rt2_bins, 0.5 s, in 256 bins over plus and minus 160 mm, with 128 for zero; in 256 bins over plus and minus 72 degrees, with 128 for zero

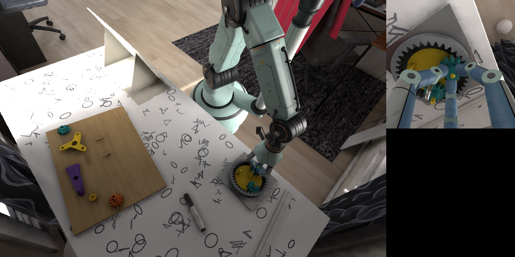R 224 320 54, 1 0 -100, -26 97 0, 13, tips 0 -12 146, 13 8 146, -13 8 146. Base. Camera 686 252 753, -54 -26 -80, -54 84 9

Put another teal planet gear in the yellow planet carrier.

0 128 127 119 128 128 128 255 128 128 128 128 128 128 128 128 128 128 128 128
